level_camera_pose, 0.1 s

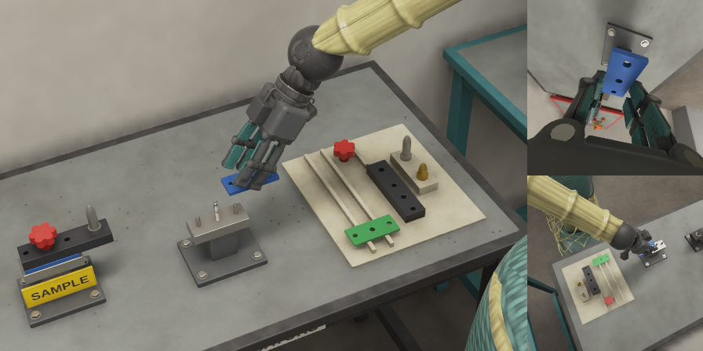R -84 972 1076, -53 82 -23, 39 0 -92, 39. Camera 1996, -4 68 74, 100 5 0
R479743519447582477539500408039

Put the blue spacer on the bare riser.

R470740514447582477539500408029
